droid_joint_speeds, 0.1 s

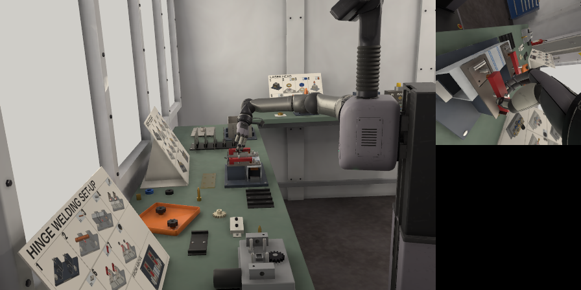R joints 88 63 88 61 -46 -82 -121, 536 -329 951, 36 12 -92, -28 96 2, 16, tips 13 24 104, 19 53 105, 5 52 105, -8 36 47. Torso joints 772. Base. Camera 135 1276 1403, 28 -93 -25, -96 -28 -5

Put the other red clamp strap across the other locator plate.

[-0.02, -0.01, -0.02, -0.02, -0.02, 0.04, -0.05, 0.98, 0.000, 0.000, 0.000, 0.000, 0.000, 0.000, 0.000, 0.000, 0.000, 0.000, 0.000, 0.000, 0.000, 0.000, 0.000, 0.00]
